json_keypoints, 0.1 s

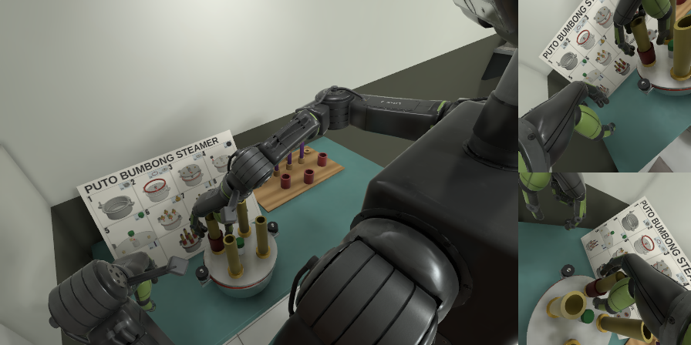R 403 191 973, 0 0 -100, 81 58 0, 47, tips 15 15 125, 24 78 125, 6 78 126, -10 40 66, -21 39 60. L 369 369 972, 0 0 -100, -93 36 0, 41, tips 15 -19 124, 23 -75 125, 6 -75 125, -10 -40 66, -22 -39 60. Base. Camera 11 356 1470, 61 -49 -62, -66 -75 -6
{"right": {"points": [403.7, 190.7, 1093.4, 376.2, 171.6, 973.3, 430.8, 210.9, 973.4], "thumb": [14.9, 15.3, 124.5], "index": [24.1, 77.7, 125.4], "middle": [6.2, 77.6, 125.7], "ring": [-9.7, 39.8, 66.2], "little": [-21.2, 38.7, 59.5]}, "left": {"points": [368.7, 369.0, 1092.0, 340.5, 379.9, 971.9, 397.1, 358.4, 972.0], "thumb": [15.1, -19.3, 124.0], "index": [23.4, -74.7, 125.3], "middle": [6.5, -75.0, 125.0], "ring": [-9.7, -40.0, 66.5], "little": [-21.5, -39.4, 60.0]}, "base": [0.0, 0.0, 0.000]}

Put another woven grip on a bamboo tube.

{"right": {"points": [404.0, 191.0, 1109.2, 376.4, 171.9, 989.1, 431.4, 211.3, 989.3], "thumb": [14.7, 15.5, 124.5], "index": [24.0, 78.1, 125.4], "middle": [6.2, 77.4, 125.8], "ring": [-9.7, 39.8, 66.4], "little": [-21.0, 38.7, 59.6]}, "left": {"points": [368.6, 368.6, 1092.1, 340.4, 379.7, 972.1, 397.2, 358.2, 972.1], "thumb": [15.2, -19.1, 124.1], "index": [23.4, -73.9, 124.8], "middle": [6.0, -75.0, 125.1], "ring": [-9.7, -40.5, 66.1], "little": [-21.4, -38.9, 59.7]}, "base": [0.1, -0.1, 0.000]}
